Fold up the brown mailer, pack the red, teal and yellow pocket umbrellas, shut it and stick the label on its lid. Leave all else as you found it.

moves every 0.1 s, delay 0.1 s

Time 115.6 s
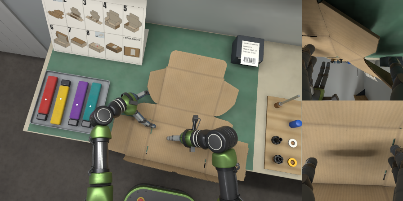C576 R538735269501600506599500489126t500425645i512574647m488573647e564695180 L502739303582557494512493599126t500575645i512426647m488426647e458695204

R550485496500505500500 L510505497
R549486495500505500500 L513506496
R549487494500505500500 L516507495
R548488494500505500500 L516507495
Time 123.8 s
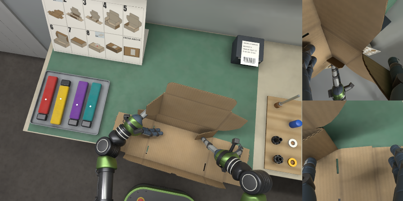C576 R572739264515587547595500470126t500424646i512574647m488573647e565698147 L509732292588536530506427568126t500575646i512426647m488426647e458698181

Li500487494
hold
Rt500500499
R500499499
R499500501501500500500
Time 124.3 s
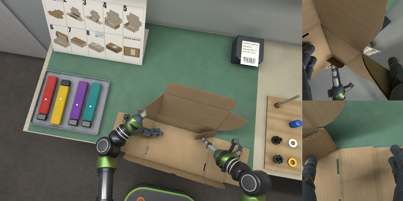C576 R571739264515586548595500470126t500425646i512574647m488573647e565698147 L509732292588536531506427568126t500575646i512426646m488426647e458698181

R497501505503500499500
R497502509504500499500
R498502510505500498500
R499501508505501498500
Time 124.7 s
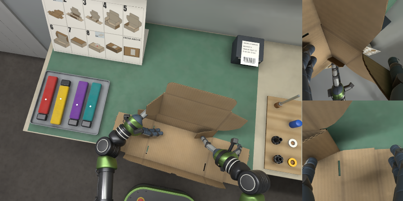C576 R571739265516585550595500470126t500425645i512574647m488573647e565698147 L509732292588536531506427568126t500575646i512426646m488426647e458698181

R500501506
hold
hold
Li500487495
